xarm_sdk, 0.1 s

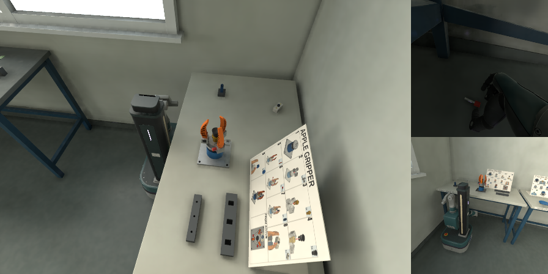R 167 -505 30, 35 -14 -93, -38 -93 0, 31, tips 16 15 109, 16 78 110, 6 44 74, -10 40 66, -21 39 60. Base. Camera -793 -380 1653, 60 9 -79, 14 -99 -1
arm.set_servo_cartesian([166.7, -505.3, 30.5, -180.0, -22.1, -22.3])
arm.set_gripper_position(275)
arm.move_thumb(16.2, 14.9, 109.4)
arm.move_index(15.7, 78.3, 110.2)
arm.move_middle(6.5, 43.7, 74.3)
arm.move_ring(-9.9, 40.3, 65.8)
arm.move_little(-21.4, 39.2, 60.0)
base.move(0.0, 0.0, 0.0)

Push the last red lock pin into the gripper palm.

arm.set_servo_cartesian([167.9, -505.1, 23.2, -180.0, -22.1, -22.2])
arm.set_gripper_position(155)
arm.move_thumb(17.0, 25.4, 106.3)
arm.move_index(16.7, 69.0, 107.7)
arm.move_middle(6.5, 43.7, 74.1)
arm.move_ring(-10.0, 40.5, 66.4)
arm.move_little(-21.1, 39.2, 59.8)
base.move(0.1, 0.0, 0.0)
